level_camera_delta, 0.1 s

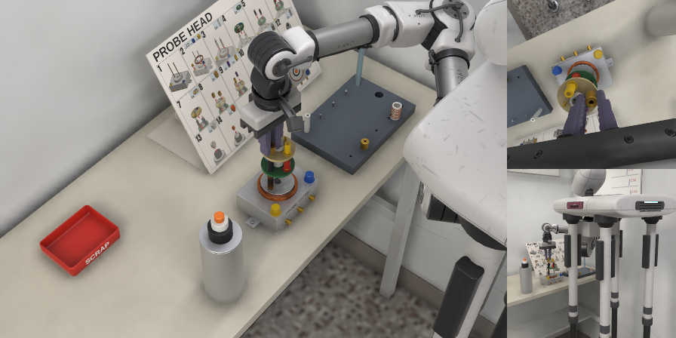R 18 1070 986, 0 100 0, -74 0 -67, 17. Base. Camera 1258, -1 76 65, 100 1 0

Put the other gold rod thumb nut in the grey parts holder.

R501499500500444500495 B500500500
